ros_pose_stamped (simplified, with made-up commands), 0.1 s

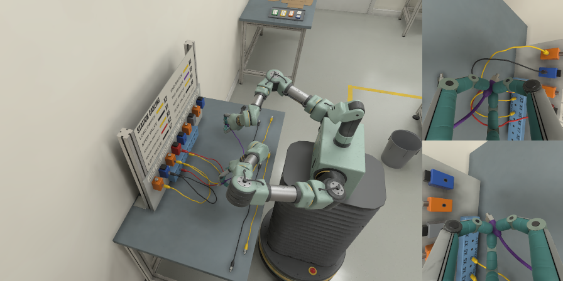R 577 -193 145, 61 -37 -71, -59 39 -71, 10, tips 0 -9 131, 15 6 132, -13 6 132. L 488 188 152, 58 38 -72, 50 53 68, 10, tips 0 9 131, 15 -6 132, -13 -6 132. Base. Camera 265 911 1299, 23 -62 -75, -95 -31 -3
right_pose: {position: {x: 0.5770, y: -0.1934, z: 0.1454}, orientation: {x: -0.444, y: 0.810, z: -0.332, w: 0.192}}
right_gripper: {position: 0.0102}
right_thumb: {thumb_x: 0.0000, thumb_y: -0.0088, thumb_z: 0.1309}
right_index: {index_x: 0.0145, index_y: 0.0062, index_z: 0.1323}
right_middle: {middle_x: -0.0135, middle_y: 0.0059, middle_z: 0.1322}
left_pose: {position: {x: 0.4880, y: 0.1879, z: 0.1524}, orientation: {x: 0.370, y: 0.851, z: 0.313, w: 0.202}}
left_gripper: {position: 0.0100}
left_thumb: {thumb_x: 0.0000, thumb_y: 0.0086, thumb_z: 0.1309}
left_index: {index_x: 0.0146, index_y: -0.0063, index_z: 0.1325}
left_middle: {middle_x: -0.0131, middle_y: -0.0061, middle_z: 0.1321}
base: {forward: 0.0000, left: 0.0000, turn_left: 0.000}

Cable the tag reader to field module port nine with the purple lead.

right_pose: {position: {x: 0.5971, y: -0.1647, z: 0.1600}, orientation: {x: -0.511, y: 0.765, z: -0.321, w: 0.225}}
right_gripper: {position: 0.0000}
right_thumb: {thumb_x: 0.0000, thumb_y: -0.0069, thumb_z: 0.1303}
right_index: {index_x: 0.0025, index_y: 0.0032, index_z: 0.1243}
right_middle: {middle_x: -0.0025, middle_y: 0.0039, middle_z: 0.1252}
left_pose: {position: {x: 0.5198, y: 0.1431, z: 0.1642}, orientation: {x: 0.450, y: 0.807, z: 0.289, w: 0.251}}
left_gripper: {position: 0.0000}
left_thumb: {thumb_x: 0.0000, thumb_y: 0.0082, thumb_z: 0.1313}
left_index: {index_x: 0.0026, index_y: -0.0033, index_z: 0.1245}
left_middle: {middle_x: -0.0014, middle_y: -0.0038, middle_z: 0.1243}
